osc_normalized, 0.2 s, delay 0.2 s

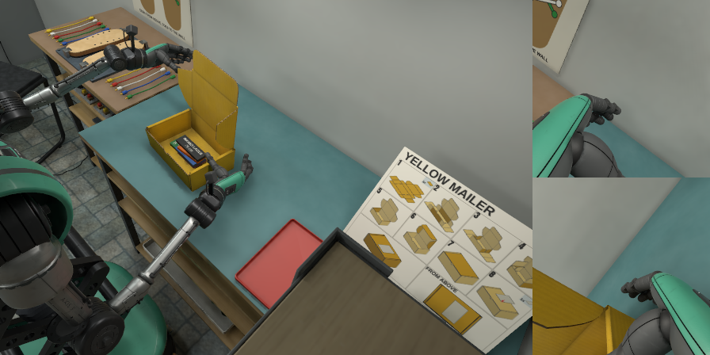R 558 -147 69, 54 84 -10, 82 -55 -16, 96, tips 25 -14 122, 21 104 125, 4 106 125, -13 107 122, -28 104 102. L 691 195 165, 59 -73 -35, -78 -63 0, 96, tips 15 13 122, 21 -106 124, 4 -106 126, -13 -106 121, -28 -105 102. Base. Camera 73 -651 826, 52 38 -76, 68 -73 10

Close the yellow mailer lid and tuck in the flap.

[0.000, 0.000, 0.000, 0.000, 0.000, 0.000, -0.86, -0.030, 0.005, -0.006, 0.000, 0.000, 0.000, 0.000, 0.000, 0.000, 0.000, 0.000, 0.000, 0.000, 0.000, 0.000, 0.006, -0.006, -0.004, 0.000, 0.000, 0.000, -1.00, 0.000, 0.000, 0.000, 0.000, 0.000, 0.000, 0.000, 0.000, 0.000, 0.000, 0.000, 0.000, 0.000, 0.000, 0.000, 0.000, 0.000, 0.000]
